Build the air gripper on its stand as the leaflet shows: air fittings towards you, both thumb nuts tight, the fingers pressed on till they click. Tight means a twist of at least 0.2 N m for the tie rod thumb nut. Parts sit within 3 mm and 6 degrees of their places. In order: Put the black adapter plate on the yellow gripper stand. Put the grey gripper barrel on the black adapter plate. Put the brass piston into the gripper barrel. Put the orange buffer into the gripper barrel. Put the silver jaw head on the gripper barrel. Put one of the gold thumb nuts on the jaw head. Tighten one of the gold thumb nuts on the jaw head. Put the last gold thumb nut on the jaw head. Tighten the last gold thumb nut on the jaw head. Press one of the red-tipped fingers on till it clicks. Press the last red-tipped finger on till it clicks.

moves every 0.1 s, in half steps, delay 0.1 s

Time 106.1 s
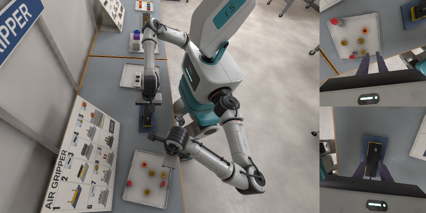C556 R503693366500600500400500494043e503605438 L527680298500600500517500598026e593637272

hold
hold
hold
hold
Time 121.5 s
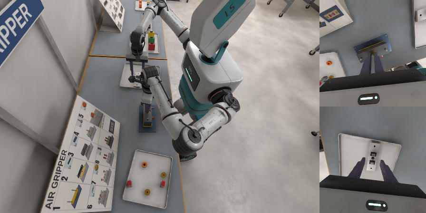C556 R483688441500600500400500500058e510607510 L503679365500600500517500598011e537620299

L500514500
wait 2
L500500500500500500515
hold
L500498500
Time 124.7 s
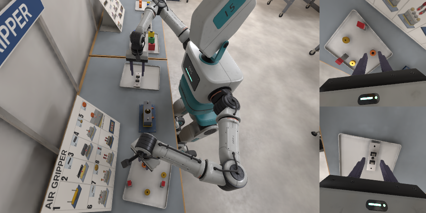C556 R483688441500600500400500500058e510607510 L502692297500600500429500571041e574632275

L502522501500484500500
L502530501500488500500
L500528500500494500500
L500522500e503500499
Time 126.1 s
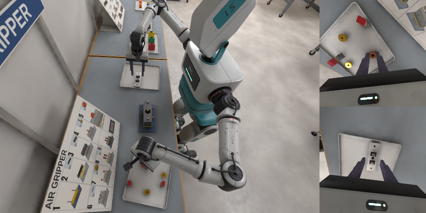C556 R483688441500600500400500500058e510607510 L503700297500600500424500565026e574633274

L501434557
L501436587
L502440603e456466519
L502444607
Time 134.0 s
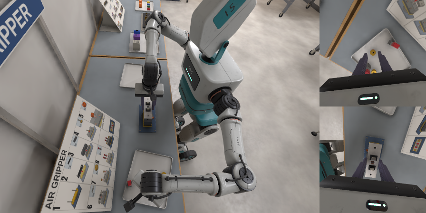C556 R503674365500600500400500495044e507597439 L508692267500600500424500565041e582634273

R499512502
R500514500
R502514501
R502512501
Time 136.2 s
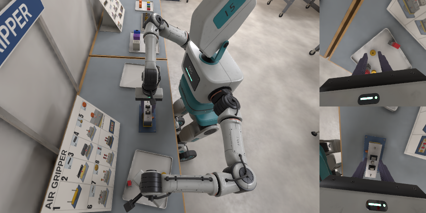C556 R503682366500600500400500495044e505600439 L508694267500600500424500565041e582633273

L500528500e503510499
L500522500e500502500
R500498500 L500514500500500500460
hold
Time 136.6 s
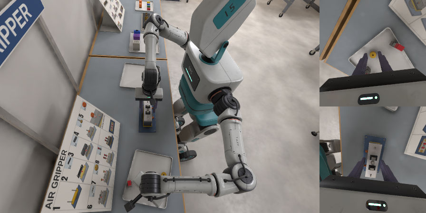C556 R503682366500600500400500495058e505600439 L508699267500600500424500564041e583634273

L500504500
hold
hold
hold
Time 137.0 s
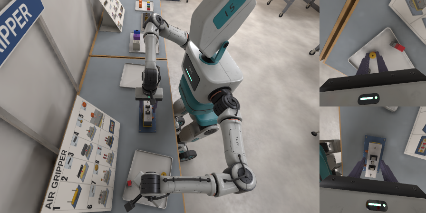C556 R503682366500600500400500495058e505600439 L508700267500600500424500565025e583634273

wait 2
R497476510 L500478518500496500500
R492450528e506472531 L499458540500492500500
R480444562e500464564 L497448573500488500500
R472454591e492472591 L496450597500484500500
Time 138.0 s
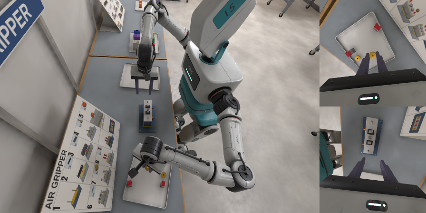C556 R495668390500600499400500495058e504592465 L506685294499600499415500552025e578629274

R464486614e512508601 L495462615501482498500
R464486614e515514599 L497464616502482501500
R464488614e520518594 L497468616502482501500
R464490614e525522588 L494468617503482499500
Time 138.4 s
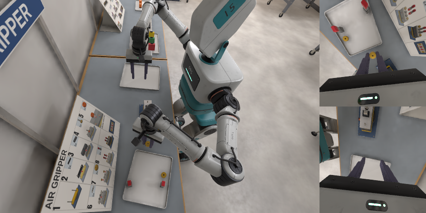C556 R487665415500600499400500495058e506594488 L505677319500600499408500540025e567623278

R464492614e528526583 L494470617503482499500
R466496611e529530577 L496472618502482501500
R471498598e526528562 L496474618502482501500
R475500577e521524545 L496478618502482501500
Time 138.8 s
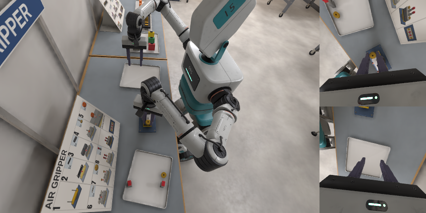C556 R479663440500600499400500495058e512600508 L504670345500600499404500527025e552616288

R482504551e515514526 L494486617502482501500
R491506529 L495494611503484499500
R495502513 L498504589503488499500
L498516563502492501500
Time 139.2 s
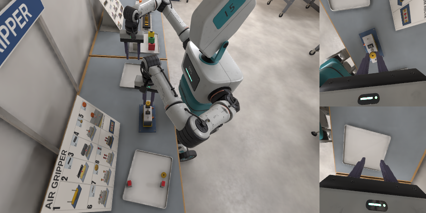C556 R475664452500600500400500495058e516604515 L503667370500600499401500514025e538609305

L498520533
L498518512
L501514503
L500510500500500500500
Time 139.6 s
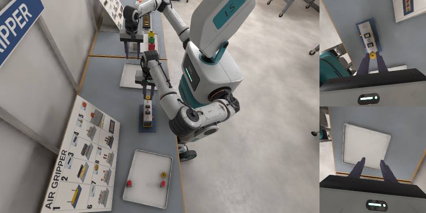C556 R475664453500600500400500495058e516604515 L503671379500600500401500510025e533609311

L498506499
L500504500
L500502500
hold
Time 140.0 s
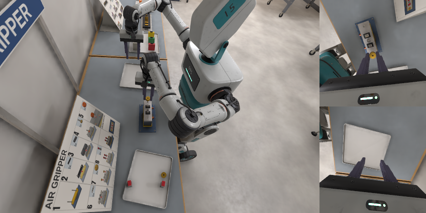C556 R475664452500600500400500495058e516604515 L503672379500600500401500510025e533610311

hold
L500504500
L501510498
L501512498
L500510500
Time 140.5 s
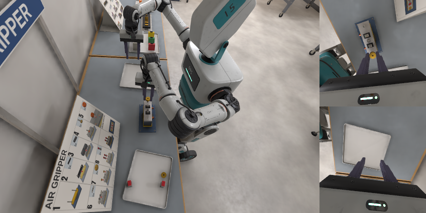C556 R475664452500600500400500495058e516604515 L503673379500600500401500510025e533610310

L500510500
L500512500
L500510500
L500508500500506500500
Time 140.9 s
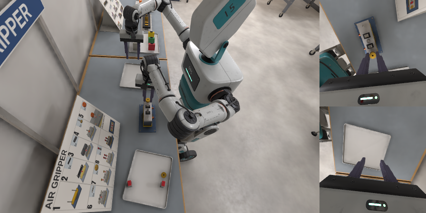C556 R475664452500600500400500495058e516604515 L503676379500600500401500510025e532611310

L500506500500536500500
L500502500500572500500
L500502500500598500500
L500502500500612500500e495518497
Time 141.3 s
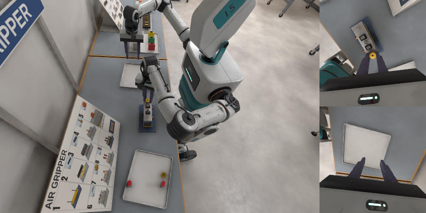C556 R475664452500600500400500495058e516604515 L503677379500600500407500537025e532614310

L500502500500616500500
L500502500500618500500
L500502500500618500500
L500502500500618500500e496516500
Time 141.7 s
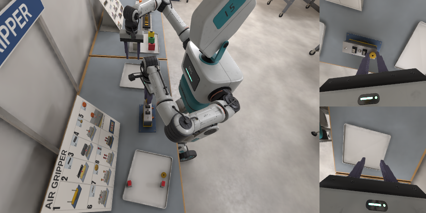C556 R475664452500600500400500495058e516604515 L503677379500600500467500594025e530618310

L501502498500618500500
L501502498500616500500
L501502498500616500500
L501502498500618500500
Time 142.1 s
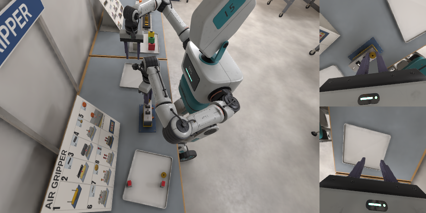C556 R475664453500600500400500495058e516604515 L503677379500600501553500585025e529622310

L501502498498618499500e495510504
L501502498498616499500e501488503
L501502498500616500500e503490499
L501502498500618500500
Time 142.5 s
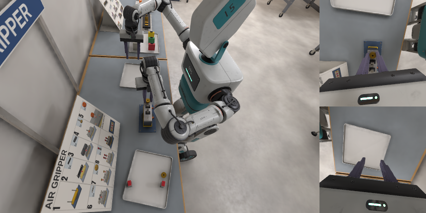C556 R475664452500600500400500495058e516604515 L503677379500600500599500513025e528624310

L501502498500618500500e496510503
L501502498500616500500e502490501
L498502499500616500500
L498502499500618500500e497510501
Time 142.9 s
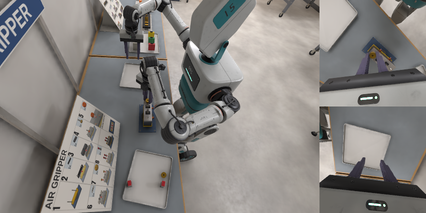C556 R475664452500600500400500495058e516604515 L503677379500600500573500431025e528624310

L500502500500618500500e500500500
L500502500499616502500e503488499
L500502500500616500500
L500502500500616500500e497510501
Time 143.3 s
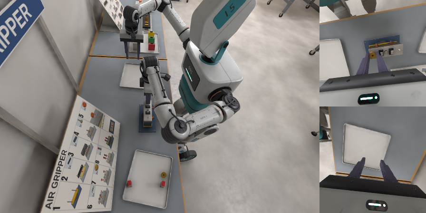C556 R475664452500600500400500495058e516604515 L503677379500600500493500400025e528624310

L500502500500606500500
L500502500500588500500
L500502500500552500500
hold
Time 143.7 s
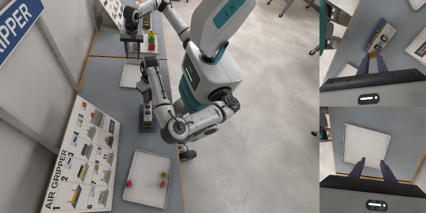C556 R475664452500600500400500495058e516604515 L503677379500600500425500434025e528626310

hold
hold
L500502500500500500510
L500502500500500500507
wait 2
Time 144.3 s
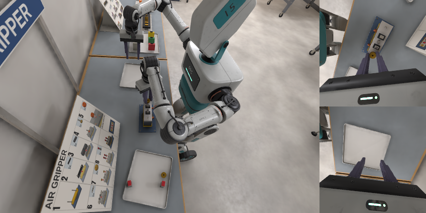C556 R475664452500600500400500495058e516604515 L503677379500600500419500441025e527627310

hold
hold
L500496500500480500500
L500490500500446500500
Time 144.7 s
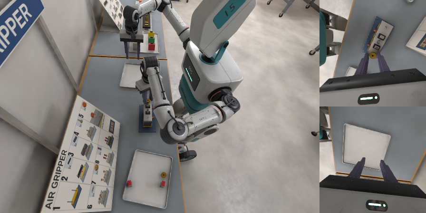C556 R475664452500600500400500495058e516604515 L503677379500600500419500441032e527627310

L500488500500416500500e504478500
L500490500500396500500e507470499
L500494500500388500500
L500498500500386500500
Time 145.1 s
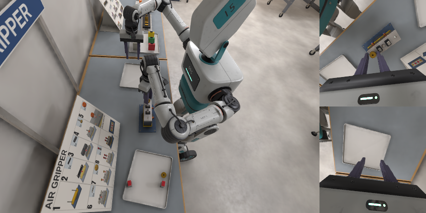C556 R475664452500600500400500495058e516604515 L503675379500600500465500406032e528623310

L500500500500386500500
L500500500500386500500e507478499
L500500500500386500500
L500498500500384500500
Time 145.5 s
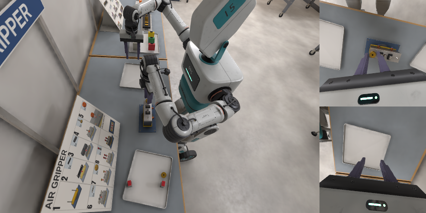C556 R475664452500600500400500495058e516604515 L503675379500600500548500413032e529619310

L500500500500384500500e507478499
L500500500500386500500
L500500500500386500500e509476500
R500502500 L500500500500386500500
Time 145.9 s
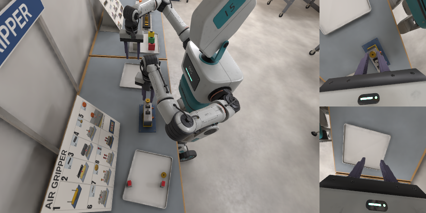C556 R475664452500600500400500495058e516604515 L503675379500600500598500481032e531614310

L500498500500386500500
L500500500500386500500e510474503
L500500500500386500500
L502500501500386500500e512472504
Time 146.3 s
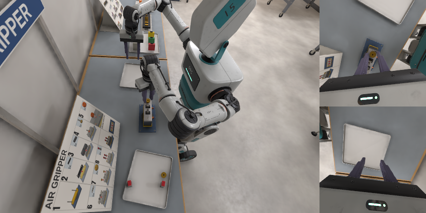C556 R475664452500600500400500495058e516604515 L503675379500600500578500563032e533609310

L500500500500386500500
L500500500500386500500e512472507
L500500500502386501500
L500498500502386501500e516470508
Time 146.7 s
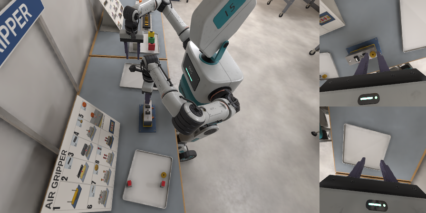C556 R475664452500600500400500495058e516604515 L503675379500600500503500600032e535603312

L500500500501386498500
L500502500500386500500e513470514
L500506500500392500500
L500510500500404500500
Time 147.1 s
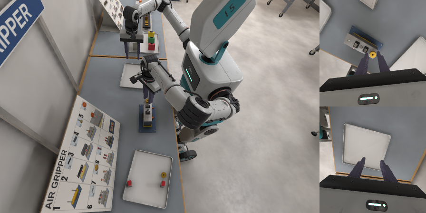C556 R475664452500600500400500495058e516604515 L503675379500600500426500567032e539597314

L498512499500430500468e508482511
L500506500502468501500
hold
L500500500500500500500
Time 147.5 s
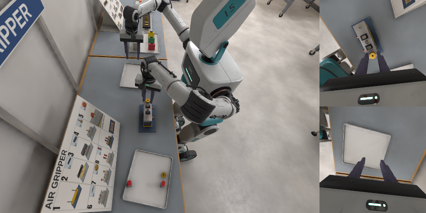C556 R475664452500600500400500495058e516604515 L503677379500600500402500521032e540593316

hold
hold
L500500500500520500500
L500500500500554500500
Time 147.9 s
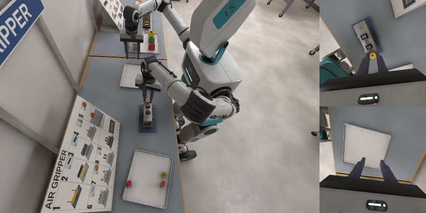C556 R475664452500600500400500495058e516604515 L503677379500600500402500521025e540593316

L500500500500584500500
L500500500500602500500e487526486
L500500500500612500500
L500500500500614500500
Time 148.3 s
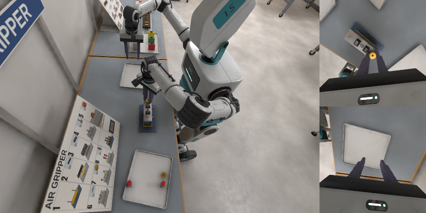C556 R475664452500600500400500495058e516604515 L503677379500600500429500571025e538598313

L500500500500614500500e490528490
L500500500500614500500
L500500500500614500500
L501500498500614500500e491524495
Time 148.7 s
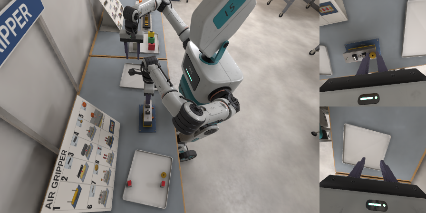C556 R475664453500600500400500495058e516604515 L503677379500600500508500600025e535605311

L501500498500616500500
L501500498500616500500
L501500498500614500500e489524499
L501500498500614500500
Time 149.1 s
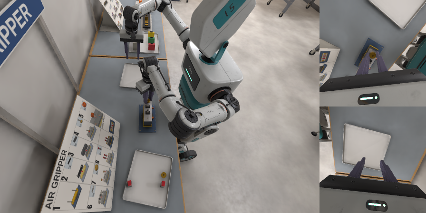C556 R475664452500600500400500495058e516604515 L503677379500600501582500558025e533611310

L501500498500614500500e493518501
L501500498498614499500
L501500498499614502500
L501500498500614500500e494518499
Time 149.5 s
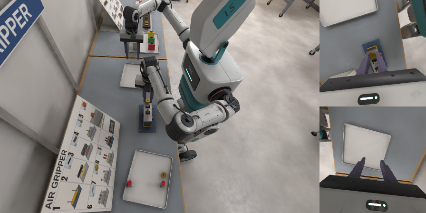C556 R475664452500600500400500495058e516604515 L503677379501600500597500475025e531616310

L501500498500614500500
L501500498500616500500
L501500498500616500500e495516502
L501500498500614500500
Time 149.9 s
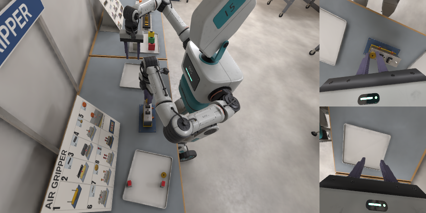C556 R475664452500600500400500495058e516604515 L503677379500600500544500410025e529620310

L500500500500614500500
L500500500500614500500e496512503
L500500500500608500500
L500500500500598500500
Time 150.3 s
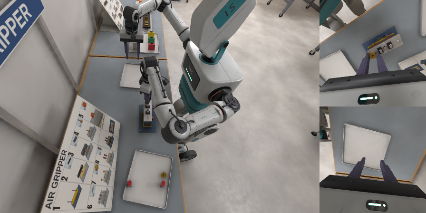C556 R475664452500600500400500495058e516604515 L503677379500600500460500408025e528624310

L500500500500570500500
L500500500500532500500
hold
hold
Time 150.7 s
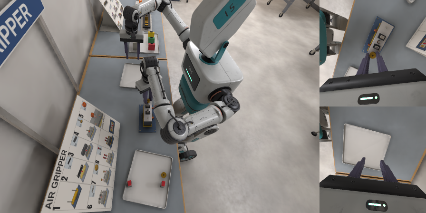C556 R475664452500600500400500495058e516604515 L503677379500600500420500440025e528626310

L500500500500500500510
L500500500500500500508
hold
hold
hold
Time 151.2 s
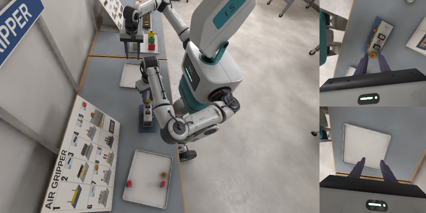C556 R475664452500600500400500495058e516604515 L503677379500600500420500441034e528626310

hold
L500500500500494500500
L500494500500464500500
L500488500500430500500e505478498
